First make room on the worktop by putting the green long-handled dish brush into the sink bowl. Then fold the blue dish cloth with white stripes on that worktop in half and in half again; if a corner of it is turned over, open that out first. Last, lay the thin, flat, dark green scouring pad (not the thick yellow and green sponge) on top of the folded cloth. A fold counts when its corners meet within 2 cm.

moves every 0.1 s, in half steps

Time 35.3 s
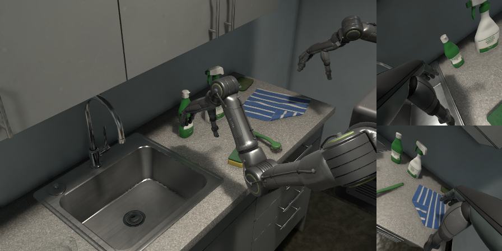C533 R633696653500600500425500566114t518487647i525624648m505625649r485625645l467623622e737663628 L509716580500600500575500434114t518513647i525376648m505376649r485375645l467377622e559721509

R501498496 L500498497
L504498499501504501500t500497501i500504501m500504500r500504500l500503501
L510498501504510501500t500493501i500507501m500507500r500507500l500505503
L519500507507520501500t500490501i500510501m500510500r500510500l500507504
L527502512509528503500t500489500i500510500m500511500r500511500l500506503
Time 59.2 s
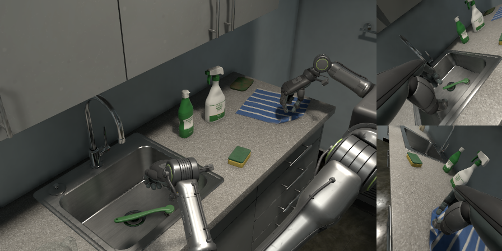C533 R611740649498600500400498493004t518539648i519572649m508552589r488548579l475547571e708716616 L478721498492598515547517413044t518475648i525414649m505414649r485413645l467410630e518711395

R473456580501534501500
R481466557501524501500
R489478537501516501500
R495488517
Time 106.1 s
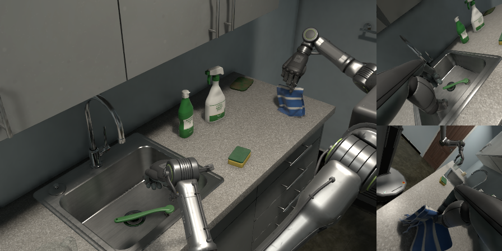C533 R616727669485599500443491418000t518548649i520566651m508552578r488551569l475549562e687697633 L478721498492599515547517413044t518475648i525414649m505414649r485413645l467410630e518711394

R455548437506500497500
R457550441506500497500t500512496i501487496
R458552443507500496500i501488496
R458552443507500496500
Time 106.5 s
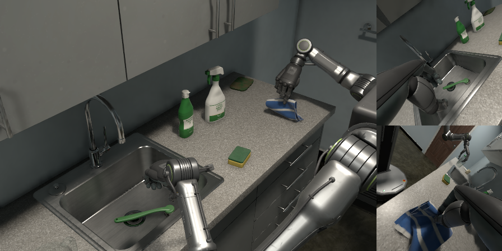C533 R608736659488599504443496418000t518549649i519566651m508552578r488551569l475549562e683707627 L478721498492599515547517413044t518475648i525414649m505414649r485413645l467410630e518711394

R458552443506500497500t501511497
R461548446506500497500t501511497i502486496
R465544450i502487496
R467538454
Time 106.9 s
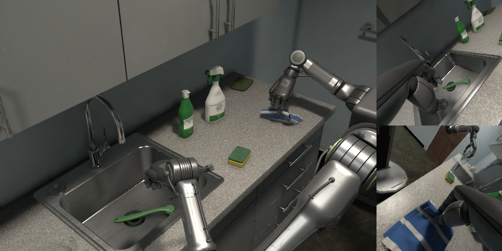C533 R600745649490599508443500418000t518548649i519566651m508552578r488551569l475549562e678716620 L478721498492599515547517413044t518475648i525414649m505414649r485413645l467410630e518711394

R468536455
R470536457
R474530461i502489497
R480522469
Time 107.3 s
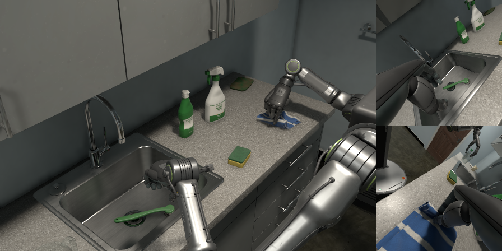C533 R594752642490599508443501418000t518547650i519565650m508552578r488551569l475549562e674722614 L478721498492598515547517413044t518475648i525414649m505414649r485413645l467410630e518711394

R488512483
hold
hold
hold
hold
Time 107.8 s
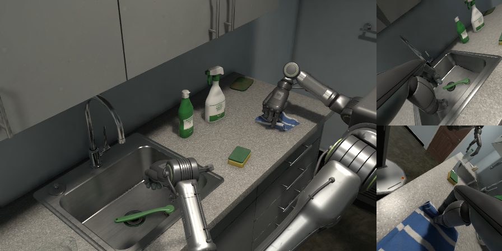C533 R593753640490599508443501418000t518547650i520565651m508552578r488551569l475549562e673724613 L478721498492598515547517413044t518475648i525414649m505414649r485413645l467410630e518711394

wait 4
Rt500503499i500497499m500500503r500499502l501500502
Rt500489499i499510500m500500507r500498505l500499504
Rt501483498i499516499m500500507r500497508
Rt500479498i498523499m500500507r500499506l501497504
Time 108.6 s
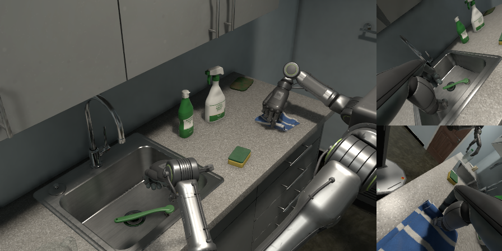C533 R593753640490599508443500418000t518544649i519568651m508552582r488549572l475548565e673724613 L478721498492598515547517413044t518475648i525414649m505414649r485413645l467410630e518711394

Rt500486499i499514499m500500503r500499505l501498504
Rt499494500i499505499m500500502
Rm500500502l500500502
hold
Rl500501501
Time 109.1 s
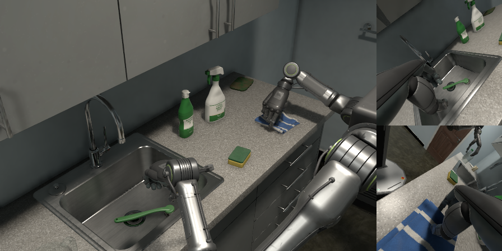C533 R593753640490599508443500418024t518527648i518585649m508552589r488547579l475546570e673724613 L478721498492598515547517413044t518475648i525414649m505414649r485413645l467410630e518711394

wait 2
R501494499
R501476499
R504456499
R509440503
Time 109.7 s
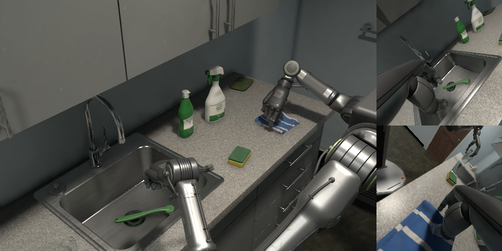C533 R593750640490599508443500418024t518527648i518585649m508552589r488547579l475547571e673723614 L478722498492598515547517413044t518475648i525414649m505414649r485413645l467410630e518711394

R520436508500502500500
R539450518500512497500
R560468530500524497500
R578490540500532494500
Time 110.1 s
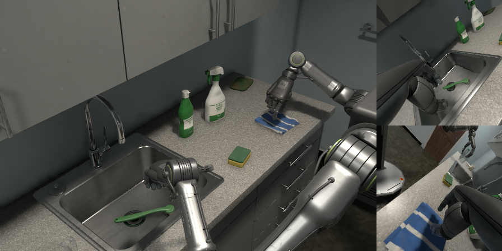C533 R598741643492599509438502422024t518527648i518585649m508552589r488547579l475547571e679718619 L478722498492598515547517413044t518475648i525414649m505414649r485413645l467410630e518711394

R591500546500536494500
R597506549501538496500
R596508551501536496500
R590508548503534494500
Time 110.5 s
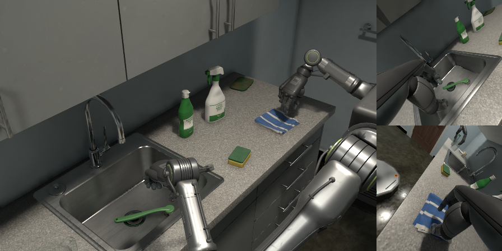C533 R612741650496599510423504436024t518527648i518585649m508552589r488547579l475547571e699713621 L478721498492598515547517413044t518475648i525414649m505414649r485413645l467410630e518711394

R581506542503530494500
R564504531501524496500
R544504520501516499500
R524502509501508499500
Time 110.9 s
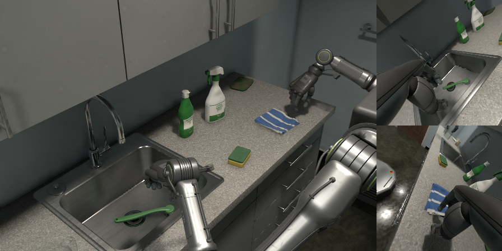C533 R626743658501599511414506450024t518527648i518585649m508552589r488547579l475547571e712708621 L478721498492598515547517413044t518475648i525414649m505414649r485413645l467410630e518711395

hold
hold
hold
R501512496501500499500
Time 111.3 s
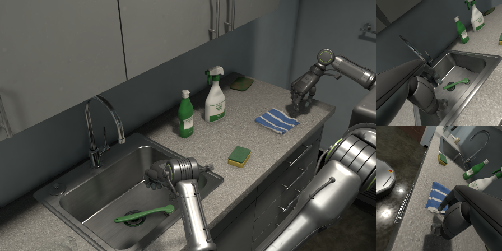C533 R628743659502599512412507452024t518527648i518585649m508552589r488547579l475547571e713707621 L478721498492598515547517413044t518475648i525414649m505414649r485413645l467410630e518711395

R501528493501500496500
R501540493
R501540493501500496500
R501534496503500497500
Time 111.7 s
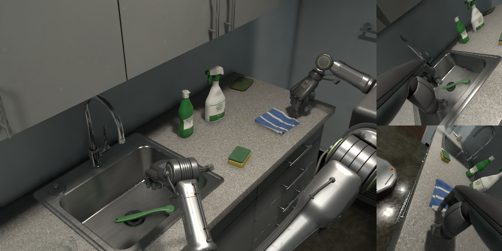C533 R628750658504599512413510452024t518527648i518585649m508552589r488547579l475547571e711711619 L478721498492598515547517413044t518475648i525414649m505414649r485413645l467410630e518711395

R501530496
R500524497
R501520499
R501512499
